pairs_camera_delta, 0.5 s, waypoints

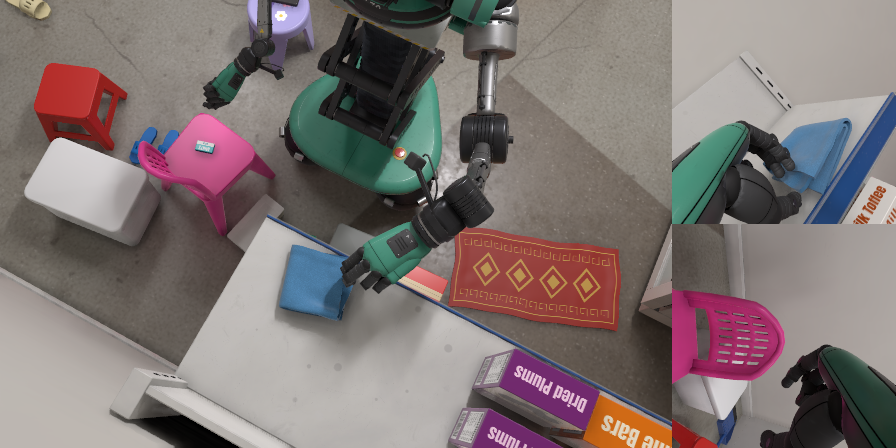R -363 -374 1779, -78 0 62, -22 94 -27, 34, tips 15 13 125, 15 80 126, 7 43 74, -10 40 66, -21 39 60. L 39 79 1040, -38 47 80, 76 -33 56, 22, tips 15 -28 124, 23 -65 125, 6 -66 126, -10 -40 66, -21 -39 59. Camera 2189, 2 -28 -96

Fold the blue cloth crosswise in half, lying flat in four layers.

R: position x=+0 y=+0 z=+0 grip=+1 index index_x=+0 index_y=+1 index_z=+0 middle middle_x=+0 middle_y=+0 middle_z=+0 ring ring_x=+0 ring_y=+0 ring_z=+0 little little_x=+0 little_y=+0 little_z=+0 | L: position x=-2 y=+8 z=+16 grip=+1 thumb thumb_x=+0 thumb_y=+0 thumb_z=+0 index index_x=+0 index_y=+0 index_z=+0 middle middle_x=+0 middle_y=+0 middle_z=-1 ring ring_x=+0 ring_y=+0 ring_z=+0 little little_x=+0 little_y=+0 little_z=+0
